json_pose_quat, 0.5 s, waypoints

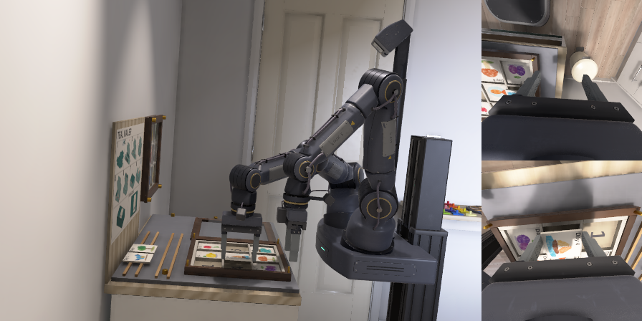R 462 278 906, 0 -5 -100, 100 1 0, 76. L 331 382 959, 1 -1 -100, -1 100 -1, 81. Base. Camera 521 1636 1332, -3 -99 -11, -100 2 8
{"right": {"position": [0.462, 0.278, 0.906], "rotation": [0.019, 0.705, 0.709, -0.018], "gripper": 0.076}, "left": {"position": [0.331, 0.382, 0.959], "rotation": [0.003, -0.004, 1.000, -0.004], "gripper": 0.081}, "base": [0.000, 0.000, 0.000]}

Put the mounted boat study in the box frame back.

{"right": {"position": [0.462, 0.278, 0.894], "rotation": [0.019, 0.705, 0.709, -0.017], "gripper": 0.072}}
